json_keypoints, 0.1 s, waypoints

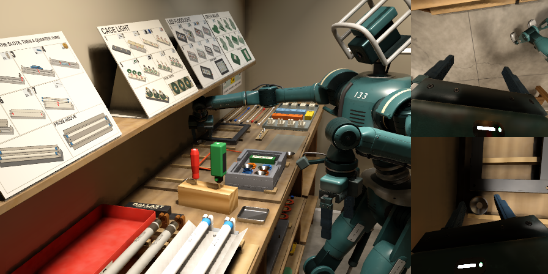R 517 -650 56, -13 -50 -85, -97 25 0, 64. L 406 517 183, -1 0 -100, -75 -66 0, 110. Base. Camera 854 1396 675, -16 -94 -29, -98 18 -2
{"right": {"points": [532.2, -589.9, 158.4, 557.7, -660.6, 55.9, 476.2, -639.9, 55.8]}, "left": {"points": [406.4, 516.7, 302.7, 356.9, 474.0, 182.9, 454.4, 560.0, 182.6]}, "base": [0.0, 0.0, 0.000]}

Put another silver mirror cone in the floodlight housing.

{"right": {"points": [539.3, -588.2, 144.3, 564.9, -658.8, 41.7, 483.4, -638.2, 41.6]}, "left": {"points": [406.3, 516.8, 302.7, 356.8, 474.1, 182.9, 454.3, 560.0, 182.6]}, "base": [0.0, 0.1, 0.000]}
